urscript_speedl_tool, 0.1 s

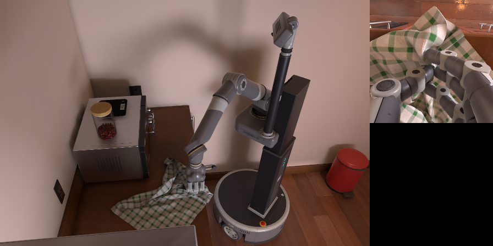R 35 1174 896, 0 100 1, 8 1 -100, 0, tips 0 -9 177, 30 -1 176, 0 13 180, -30 -2 175. Camera 2166, -1 64 77, 100 1 0

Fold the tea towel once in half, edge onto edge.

speedl(in_tool([0.002, -0.002, -0.025, 0.00, 0.00, 0.00]), a=5)
rq_move(255)
set_thumb([0.000, 0.000, 0.000])
set_index([0.000, 0.000, 0.000])
set_middle([0.000, 0.000, 0.000])
set_ring([0.000, 0.000, 0.000])
